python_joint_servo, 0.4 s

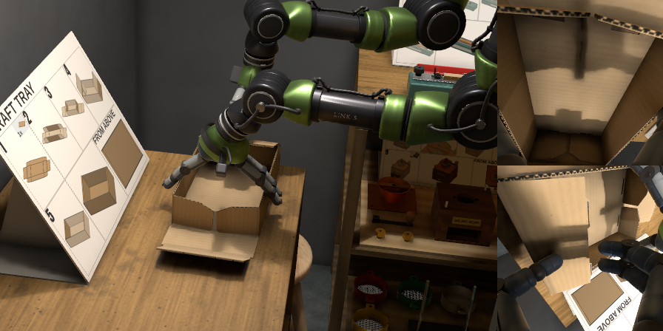R joints -20 9 89 -8 -95 -62, 532 -6 913, 18 55 -82, 6 82 57, 38, tips 0 -28 128, 12 28 130, -12 27 131. L joints -10 2 88 1 -50 -169, 541 122 855, 0 -14 -99, 100 -2 0, 126, tips 0 102 127, 12 -101 129, -12 -99 131. Torso joints 743. Camera 404 1418 1642, 6 -87 -48, -99 -10 6
right.servo_j([-0.348, 0.164, 1.558, -0.136, -1.667, -1.077])
right.gripper.move(0.038)
right.move_thumb(0.000, -0.028, 0.128)
right.move_index(0.012, 0.028, 0.130)
right.move_middle(-0.012, 0.027, 0.131)
left.servo_j([-0.166, 0.042, 1.534, 0.018, -0.864, -2.949])
left.gripper.move(0.126)
left.move_thumb(0.000, 0.102, 0.127)
left.move_index(0.012, -0.101, 0.129)
left.move_middle(-0.012, -0.099, 0.131)
torso.move(0.743)

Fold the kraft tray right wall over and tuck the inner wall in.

right.servo_j([-0.296, 0.131, 1.622, -0.150, -1.690, -1.134])
right.move_thumb(0.000, -0.028, 0.130)
left.servo_j([-0.169, 0.045, 1.517, 0.013, -0.856, -2.942])
left.move_thumb(0.000, 0.100, 0.129)
left.move_index(0.012, -0.099, 0.130)
left.move_middle(-0.012, -0.092, 0.136)
